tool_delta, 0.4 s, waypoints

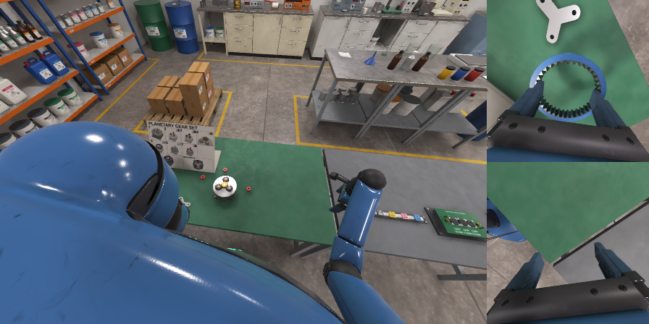R 424 697 288, -2 100 8, 55 -6 84, 94. L -455 817 429, 0 100 0, -84 0 -54, 85. Base. Camera 907, 0 81 59, 100 0 0

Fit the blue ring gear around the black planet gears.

R499500500500500500500 L550416463501500523509 B500500500
